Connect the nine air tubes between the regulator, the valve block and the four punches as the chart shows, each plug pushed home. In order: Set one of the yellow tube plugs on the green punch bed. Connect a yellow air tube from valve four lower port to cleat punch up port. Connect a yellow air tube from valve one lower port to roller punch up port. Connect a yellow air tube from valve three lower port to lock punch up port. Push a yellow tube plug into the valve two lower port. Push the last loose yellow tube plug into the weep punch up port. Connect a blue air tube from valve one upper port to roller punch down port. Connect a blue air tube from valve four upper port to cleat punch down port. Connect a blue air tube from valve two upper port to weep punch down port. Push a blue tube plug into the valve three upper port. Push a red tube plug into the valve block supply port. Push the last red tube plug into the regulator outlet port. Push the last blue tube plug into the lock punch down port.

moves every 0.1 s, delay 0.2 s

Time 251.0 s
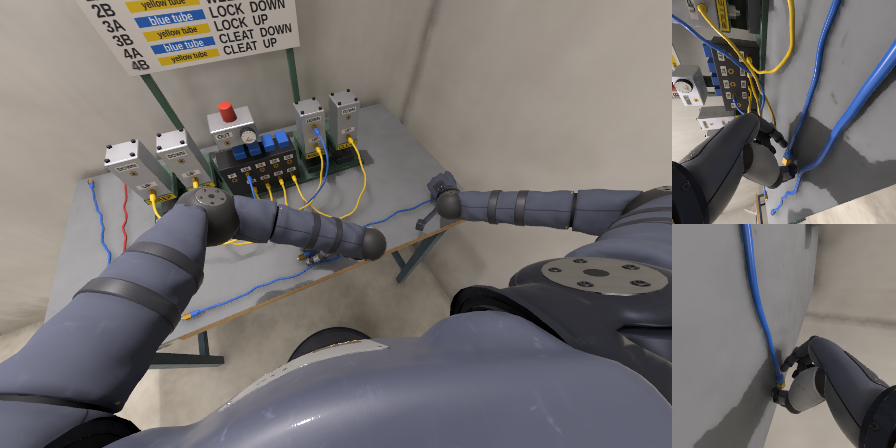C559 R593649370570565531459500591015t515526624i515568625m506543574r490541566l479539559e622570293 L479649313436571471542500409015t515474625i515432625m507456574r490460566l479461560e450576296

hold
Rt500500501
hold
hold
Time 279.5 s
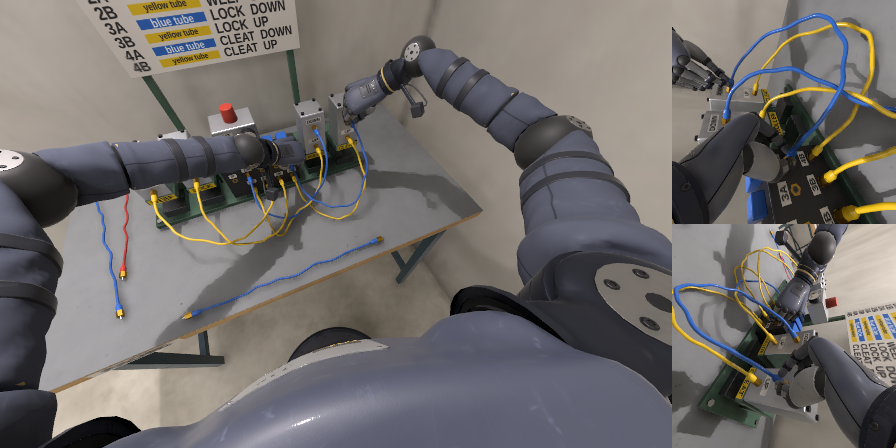C558 R511601397483588545406500466000t514536622i516558624m507545566r490541559l478541554e589565326 L465626379476581554409501459000t517465624i517444625m507455563r490457556l478458551e406553291

Ri499503501m500500502r500499504l500500502
Rt500498501m500500502 Lt501487496i502510497
Rm500500502r500500502
Rt500499501m500500502l500500502
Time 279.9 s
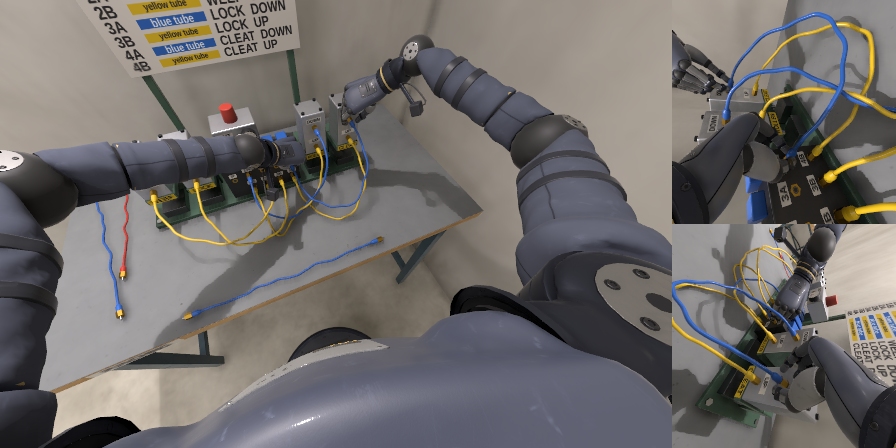C558 R511601398483588545406500466012t515529624i515567625m507544569r490540564l478540556e589565326 L465626378476581554409500459000t517465624i516444625m507455562r490457556l478458551e406553290

Rm500500502 Lt501488496i501509496
R500501502m500500502 Lt501489497i501508497
Rm499500502l501499502 Lt501490497i501507497
Lt501488496i501509497
Rm500500502 Lt501486495i501510496
Lt501484495i502511496
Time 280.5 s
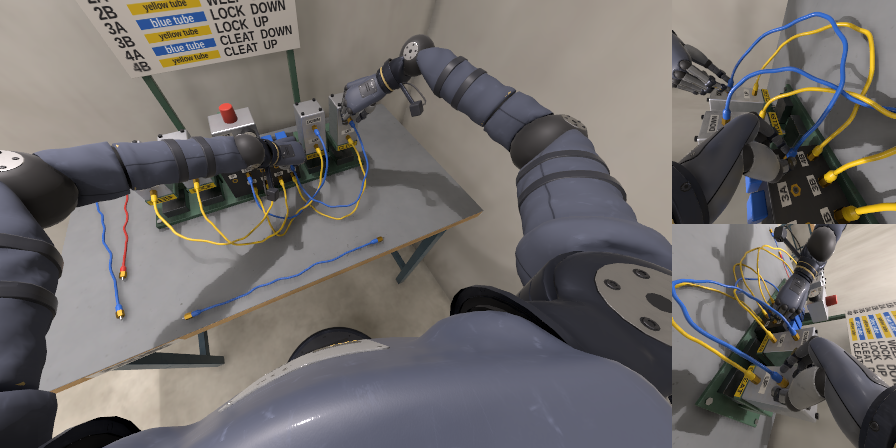C558 R511601399483588545406500466013t515527625i515566626m507544572r490540566l478540558e588565326 L465626378476581554409501459000t517465624i516444625m507455562r490457556l478458551e406553290

Lt501488496i501509497
Lt500496499i500503499
L499502502t500501500i500499500
Lt500502500i500498500
Lt500503500i499497500
R500501501 Lt500504500i499495500
Lt499506500i499492500m500501505r500501502l501502502
Lt498506500i499493500m500501504r500502506l501503503
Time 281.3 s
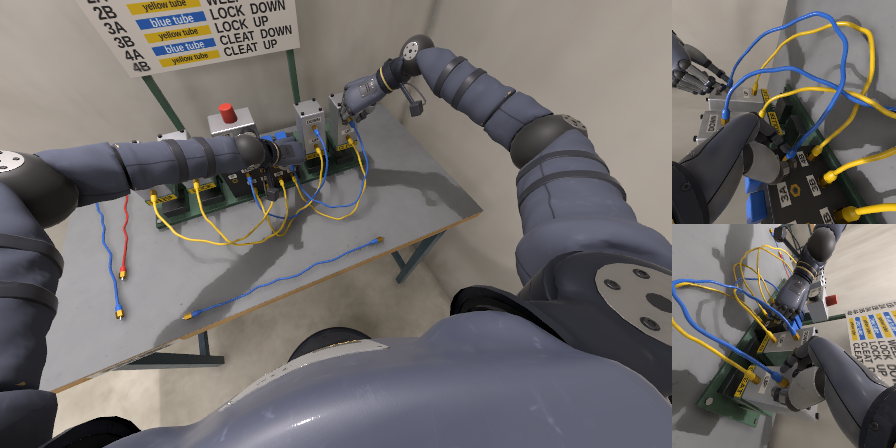C559 R511601398483588545406500466013t515527625i515566626m507544574r490540566l479539560e588565326 L465626378476581554409500459005t517468624i516441625m507455562r490457556l478458551e406554290

Lt498503500m499501507r500501504l500502505
R500500499502499501500 Lt499500500i500499500r500501503
R499501499505498502500 Lm500499504r500500502
R500502498507498503500 Lm500499503l500500502
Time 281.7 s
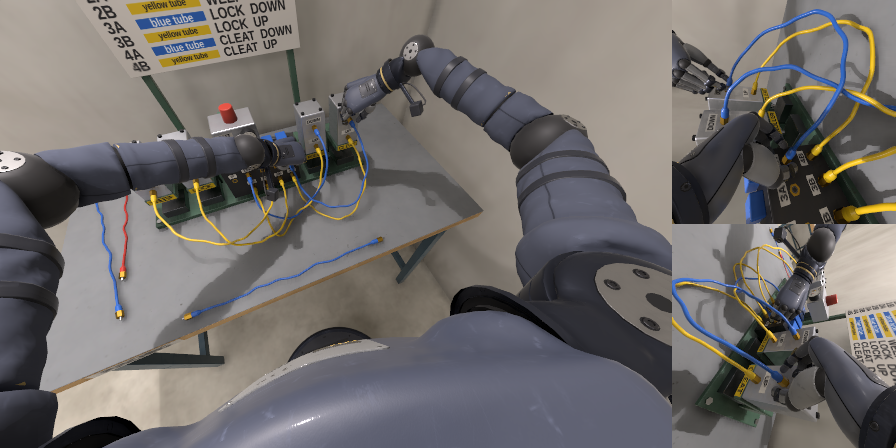C559 R511602399483587545406500465013t515527625i515566626m507544574r490540566l479539560e588565326 L465626379476581554409500459014t515474624i515433625m506457569r490459561l479461555e406554290

R501502497508497503500 Lm500500502r500500502
R502502497508497503500e511502493 Lm500500502r500500502l501500502
R501503498508497503500 Lm500500502r500500502
R501502499506498502500 Lr500500502l500500502
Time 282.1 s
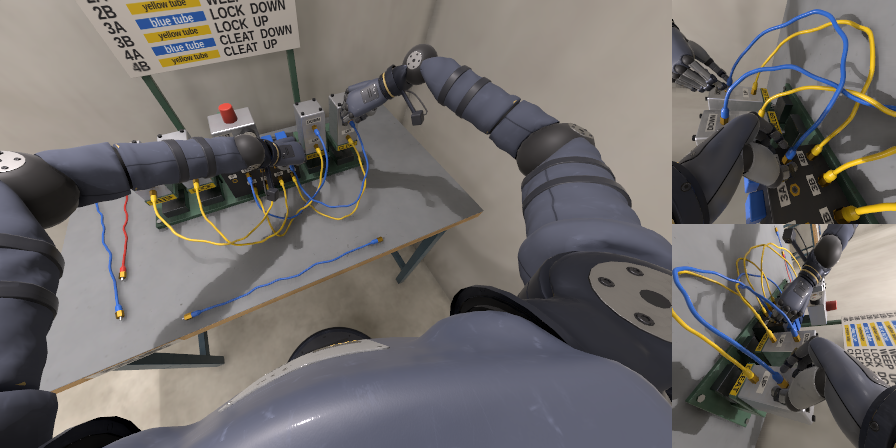C559 R511602398478581554408500462013t515527625i515566626m507544574r490540566l479539560e592567324 L465626379476581554409500459013t516473624i515433625m506456572r490459563l478461558e406554290

Ll500500501
Lm500500501
hold
hold
hold
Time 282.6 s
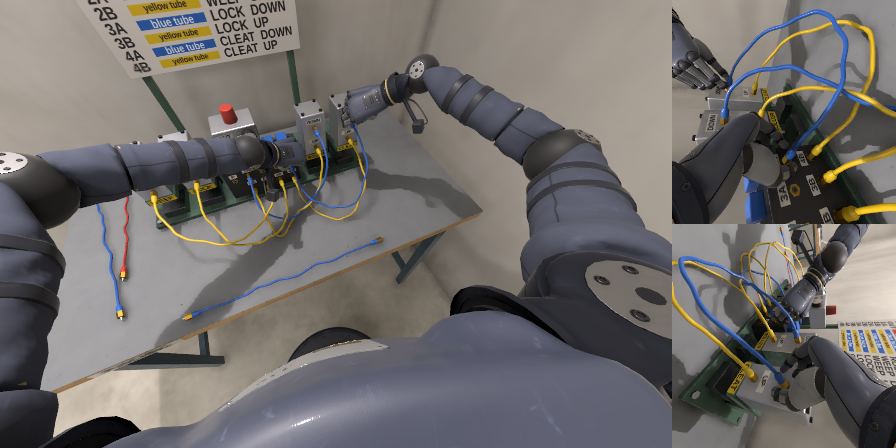C559 R511603398474577559409500460013t515527625i515566626m507544574r490540566l479539560e595568322 L465627379476581554409500459013t516473624i515433625m506456574r490459565l479461559e406554290

R500500499
R500499498
hold
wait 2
Rt500506500i500494500
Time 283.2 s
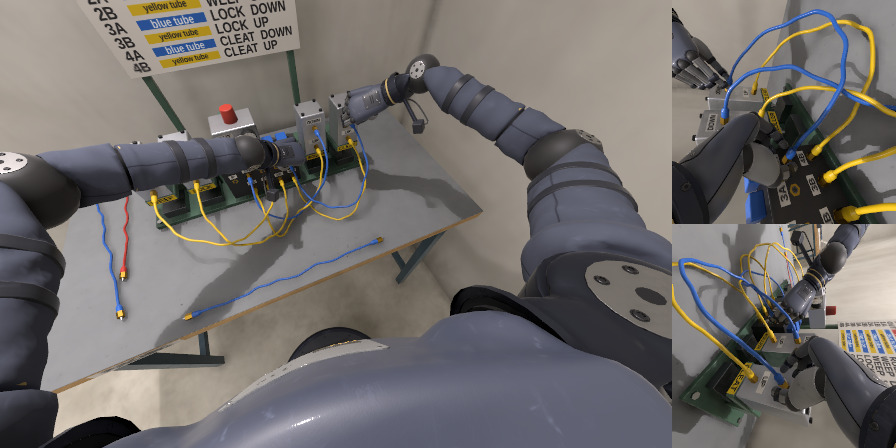C559 R511603397475577558408500460013t515527625i515566626m507544574r490540566l479539560e595568322 L465627379476581554409500459013t516473624i515433625m506456574r490459565l479461559e406554290

hold
Rt500506500i501493500
Rt500505500i501495500
Rt500507498i501492498m500499499r500500499l500500499
Rt502516495i503484494m500500497r500500497l500500497
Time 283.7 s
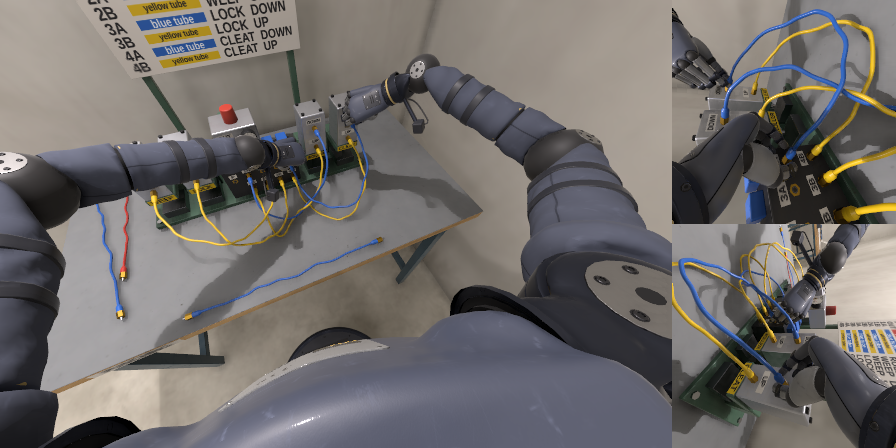C559 R511603397475577558408500460004t515533625i516560626m507544574r490540566l479539560e595568322 L465627379476581554409500459013t516473624i515433625m506456574r490459565l479461559e406554290

Rt502519493i503481492l501500497
Rt502516494i503485494m500500497r500500497
Rt501514495i502487495m500500497r500500497l501501497
Rt501513495m500500497
Rm500500497r500500497l500500498
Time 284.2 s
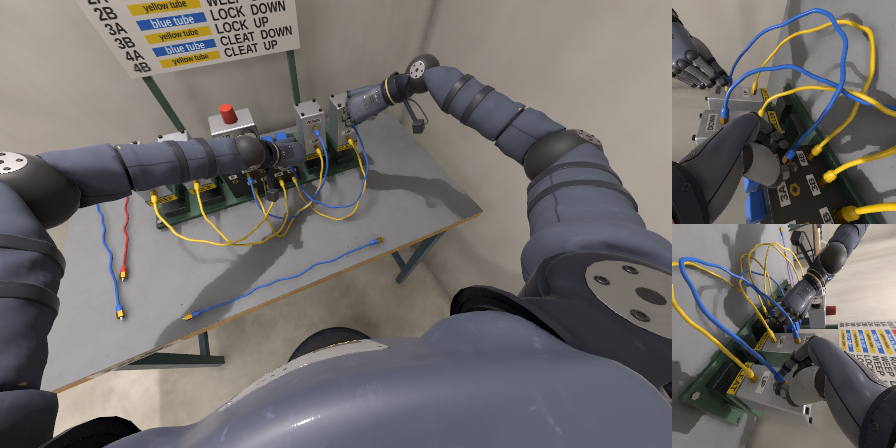C559 R511603397474577558408500460001t515535624i516558625m507544571r490540563l479539557e595568321 L465627379476581554409500459013t516473624i515433625m506456574r490459565l479461559e406554290

Rt502514495m500500497r500501497l500500498
Rt502515495i503485494m500500497l500500498
Rt502517494i503484493m500500497r500501497l500501498
Ri503483493m500500497
R499499499t503518494r500501498l500501499
R498498499t503520492i503481492m500501498l500501499
R498497500t503521492r499501499
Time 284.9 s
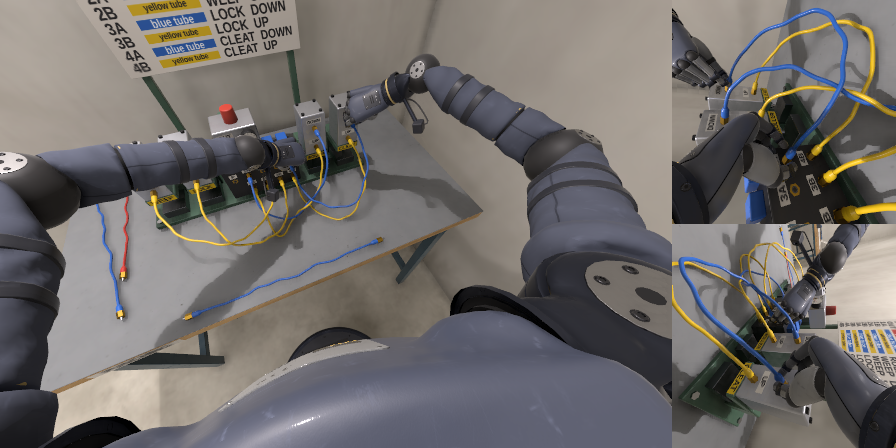C559 R511603397474577558408500460001t515535624i516557625m507544565r490541557l479541552e595568321 L465627379476581554409500459013t516473624i515433625m506456574r490459565l479461559e406554290

R499498501r499501499
R499499503
R498499504
R498499505
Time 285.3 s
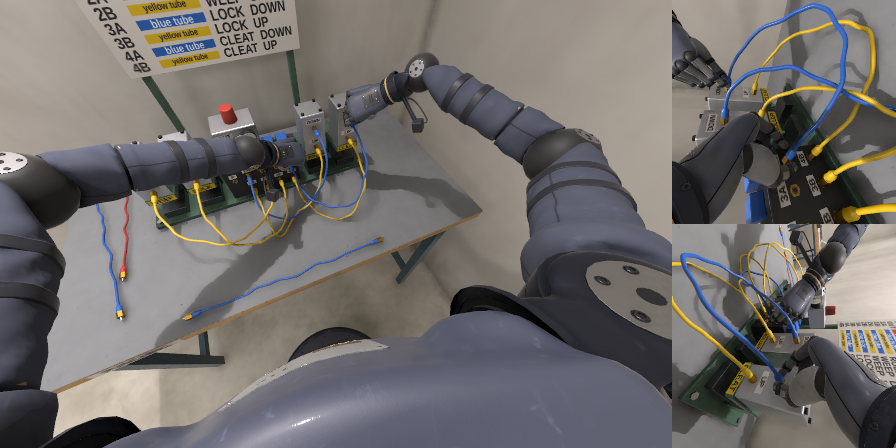C559 R511603397475577558409500460001t516535624i516557625m507545563r490542556l478542551e594568322 L465627379476581554409500459013t516473624i515433625m506456574r490459565l479461559e406554290

hold
R499500504501500501500
hold
hold
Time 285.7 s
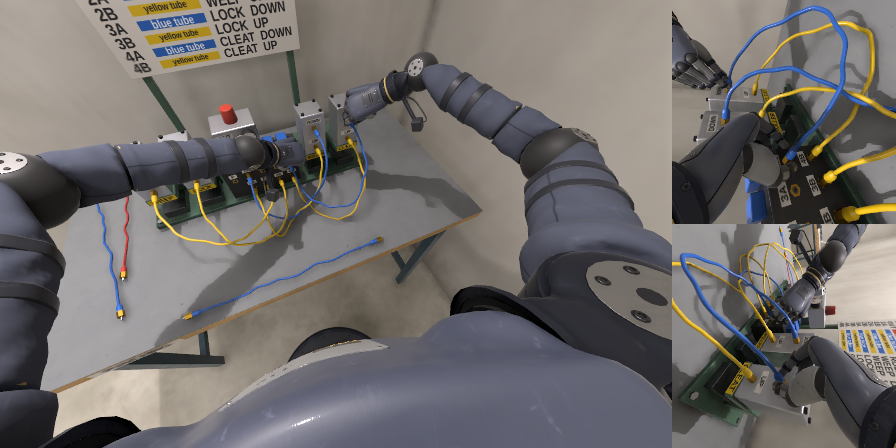C558 R510602398475577558409500459001t517535624i516557625m507545563r490542556l478542551e594568323 L465627379476581554409500459013t516473624i515433625m506456574r490459565l479461559e406554290

hold
R498500506t500520492i504480491r500501500
R497500508
R497499509
